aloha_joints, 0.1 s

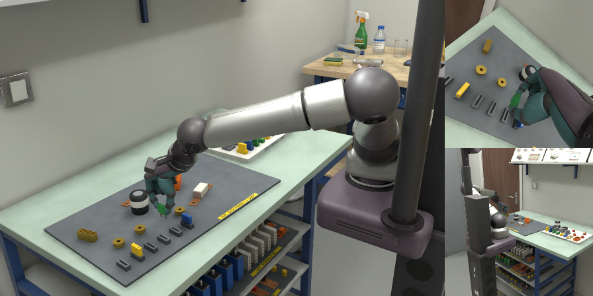R joints -103 54 -72 93 30 41 39, 423 407 92, 0 0 -100, 100 -7 0, 13, tips 15 27 124, 16 66 125, 7 44 64, -10 41 57, -22 41 52. Torso joints 657. Base. Camera -256 1037 654, 56 -72 -41, -80 -60 -4
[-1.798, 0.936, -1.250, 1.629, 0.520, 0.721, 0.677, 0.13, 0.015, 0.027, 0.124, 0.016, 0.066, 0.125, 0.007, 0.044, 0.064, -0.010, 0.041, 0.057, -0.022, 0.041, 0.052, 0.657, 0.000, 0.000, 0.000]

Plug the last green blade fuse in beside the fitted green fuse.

[-1.723, 0.831, -1.250, 1.694, 0.493, 0.660, 0.548, 0.00, 0.016, 0.041, 0.120, 0.018, 0.052, 0.121, 0.007, 0.045, 0.063, -0.010, 0.042, 0.056, -0.021, 0.041, 0.052, 0.657, 0.000, 0.000, 0.000]
